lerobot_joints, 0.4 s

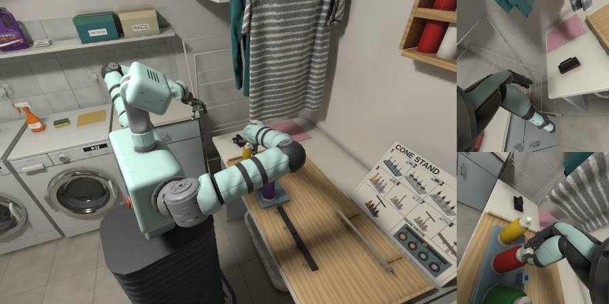R joints 101 35 -92 98 84 -50 62, 478 67 166, 0 0 -100, 67 74 0, 8, tips 12 27 105, 20 47 105, 6 48 105. L joints 28 126 -37 128 88 -47 79, 383 443 227, 0 0 -100, -94 -34 1, 81, tips 13 10 103, 18 -89 104, 3 -90 105. Torso joints 298. Base. Camera -52 -673 861, 38 70 -60, 86 -51 -6
{"right_j1.pos": 100.7, "right_j2.pos": 35.1, "right_j3.pos": -92.2, "right_j4.pos": 98.0, "right_j5.pos": 84.0, "right_j6.pos": -50.5, "right_j7.pos": 62.3, "right_grip.pos": 10, "right_thumb_x.pos": 12.1, "right_thumb_y.pos": 26.5, "right_thumb_z.pos": 104.6, "right_index_x.pos": 20.0, "right_index_y.pos": 46.6, "right_index_z.pos": 105.4, "right_middle_x.pos": 5.7, "right_middle_y.pos": 48.0, "right_middle_z.pos": 105.1, "left_j1.pos": 28.2, "left_j2.pos": 126.3, "left_j3.pos": -37.1, "left_j4.pos": 128.4, "left_j5.pos": 88.3, "left_j6.pos": -47.2, "left_j7.pos": 78.7, "left_grip.pos": 100, "left_thumb_x.pos": 12.7, "left_thumb_y.pos": 10.4, "left_thumb_z.pos": 103.3, "left_index_x.pos": 17.8, "left_index_y.pos": -89.0, "left_index_z.pos": 104.3, "left_middle_x.pos": 3.4, "left_middle_y.pos": -89.5, "left_middle_z.pos": 105.2, "t1.pos": 298.4, "forward.pos": 0.0, "left.pos": 0.0, "turn_left.pos": 0.0}

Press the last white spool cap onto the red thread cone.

{"right_j1.pos": 100.8, "right_j2.pos": 35.1, "right_j3.pos": -92.2, "right_j4.pos": 98.0, "right_j5.pos": 84.1, "right_j6.pos": -50.5, "right_j7.pos": 62.2, "right_grip.pos": 15, "right_thumb_x.pos": 12.1, "right_thumb_y.pos": 24.4, "right_thumb_z.pos": 105.1, "right_index_x.pos": 20.2, "right_index_y.pos": 48.9, "right_index_z.pos": 105.8, "right_middle_x.pos": 5.6, "right_middle_y.pos": 50.7, "right_middle_z.pos": 105.2, "left_j1.pos": 28.3, "left_j2.pos": 126.4, "left_j3.pos": -37.2, "left_j4.pos": 128.5, "left_j5.pos": 88.2, "left_j6.pos": -47.1, "left_j7.pos": 78.8, "left_grip.pos": 100, "left_thumb_x.pos": 12.7, "left_thumb_y.pos": 10.3, "left_thumb_z.pos": 103.3, "left_index_x.pos": 17.8, "left_index_y.pos": -89.0, "left_index_z.pos": 104.3, "left_middle_x.pos": 3.4, "left_middle_y.pos": -89.5, "left_middle_z.pos": 105.3, "t1.pos": 298.6, "forward.pos": 0.0, "left.pos": 0.0, "turn_left.pos": 0.0}
